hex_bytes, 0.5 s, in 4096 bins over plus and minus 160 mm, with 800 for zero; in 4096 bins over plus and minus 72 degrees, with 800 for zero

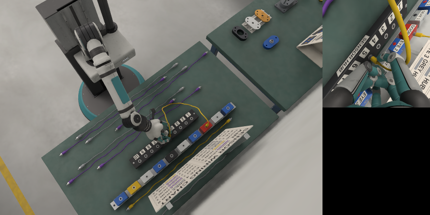R 23 1247 303, 67 74 -10, 40 -47 -78, 25, tips 0 22 112, 16 -5 146, -16 -17 85, -9 14 146, -23 -8 146. Base. Camera 1311, -1 94 34, 100 1 0

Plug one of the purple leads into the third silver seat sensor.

7C178B69880C7FB7F1D4D800800800800800800800800800800800800800800800800800800
